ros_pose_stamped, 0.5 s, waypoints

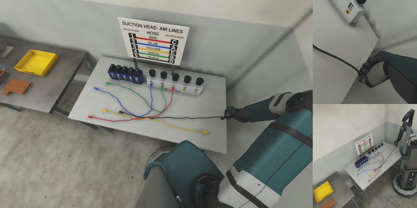R 538 129 103, 0 -30 -95, 77 61 -19, 11, tips 15 35 123, 24 61 124, 6 62 125. Base. Head 53 66. Camera -24 221 923, 24 33 -91, 80 -60 0
pose: {position: {x: 0.5384, y: 0.1292, z: 0.1028}, orientation: {x: 0.423, y: 0.894, z: -0.136, w: 0.063}}
gripper: {position: 0.0113}
thumb: {thumb_x: 0.0153, thumb_y: 0.0352, thumb_z: 0.1233}
index: {index_x: 0.0237, index_y: 0.0614, index_z: 0.1243}
middle: {middle_x: 0.0061, middle_y: 0.0617, middle_z: 0.1246}
base: {forward: 0.0000, left: 0.0000, turn_left: 0.000}
head: {pan: 0.931, tilt: 1.151}

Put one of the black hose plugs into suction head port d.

pose: {position: {x: 0.5435, y: 0.1580, z: 0.1402}, orientation: {x: 0.260, y: 0.939, z: -0.213, w: 0.073}}
gripper: {position: 0.0000}
thumb: {thumb_x: 0.0143, thumb_y: 0.0512, thumb_z: 0.1173}
index: {index_x: 0.0227, index_y: 0.0554, index_z: 0.1223}
middle: {middle_x: 0.0061, middle_y: 0.0517, middle_z: 0.1196}
